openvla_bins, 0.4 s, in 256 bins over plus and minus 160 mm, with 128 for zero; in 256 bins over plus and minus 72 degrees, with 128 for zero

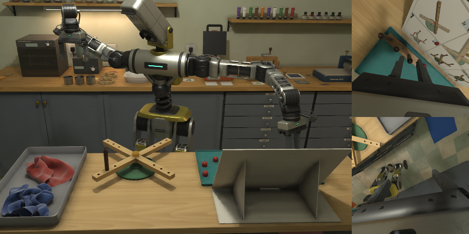R -475 -278 1490, -1 92 40, -97 -12 23, 110. L 464 127 1252, 12 97 20, -85 21 -49, 33. Base. Camera 761, 1 -91 -40

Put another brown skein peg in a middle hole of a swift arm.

128 128 128 128 128 128 255 127 159 142 128 128 128 77 128 128 128
